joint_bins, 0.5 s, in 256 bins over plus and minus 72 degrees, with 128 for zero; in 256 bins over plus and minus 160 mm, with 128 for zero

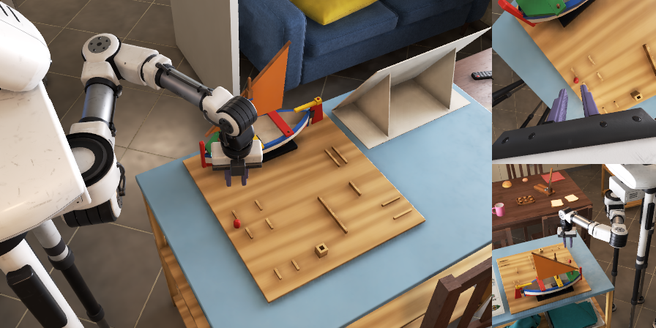R joints -71 98 82 138 -99 -93 -134, 562 25 172, 1 7 -100, 92 -38 -2, 26. Torso joints 678. Base. Camera 243 -633 1073, 30 58 -76, 88 -47 -1

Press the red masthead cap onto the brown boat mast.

129 118 152 131 151 140 128 59 126 128 128 128
